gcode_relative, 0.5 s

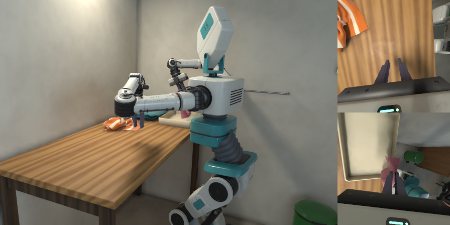R 368 -247 987, -44 -8 -89, -88 -17 45, 9. L 386 223 899, 3 -14 -99, -98 -21 0, 30. Base. Camera -491 1243 1290, 54 -81 -23, -83 -56 4

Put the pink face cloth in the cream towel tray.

T1 G91 G1 X-2.4 Y-37.5 Z-32.4 A0.0 B-0.5 C1.0 S4.8
